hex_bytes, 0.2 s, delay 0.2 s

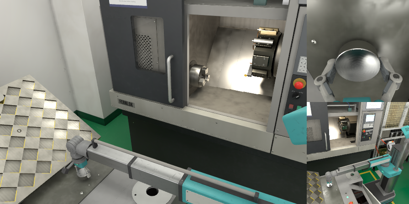R -424 982 1001, 0 100 1, -84 0 54, 63. Camera 1002, -3 50 87, 100 6 0

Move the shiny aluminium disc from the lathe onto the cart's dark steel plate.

8008008008008008003ED
